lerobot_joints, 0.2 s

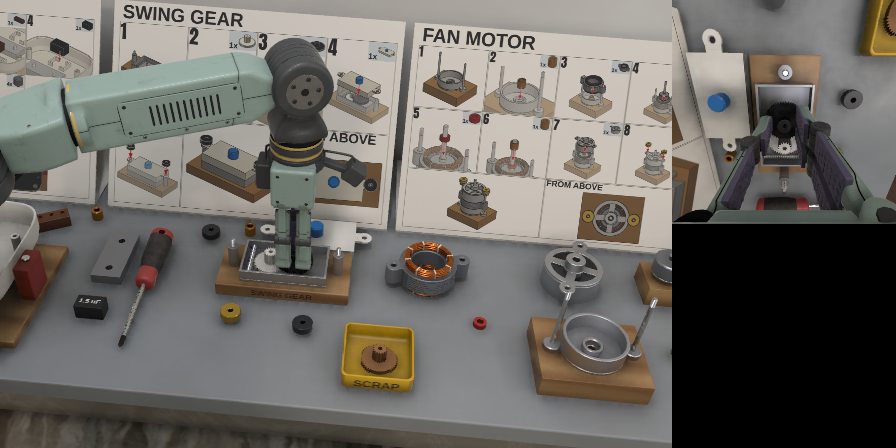R joints 5 101 87 74 80 95 20, 671 -412 59, 0 0 -100, -98 18 0, 27. Torso joints 578. Camera -65 -363 686, 78 -11 -62, -10 -99 5
{"j1.pos": 4.9, "j2.pos": 100.6, "j3.pos": 87.2, "j4.pos": 74.5, "j5.pos": 80.4, "j6.pos": 95.5, "j7.pos": 20.1, "grip.pos": 23, "t1.pos": 578.1}

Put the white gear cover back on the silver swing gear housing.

{"j1.pos": 4.9, "j2.pos": 101.3, "j3.pos": 86.7, "j4.pos": 74.3, "j5.pos": 79.9, "j6.pos": 96.2, "j7.pos": 20.1, "grip.pos": 23, "t1.pos": 578.1}
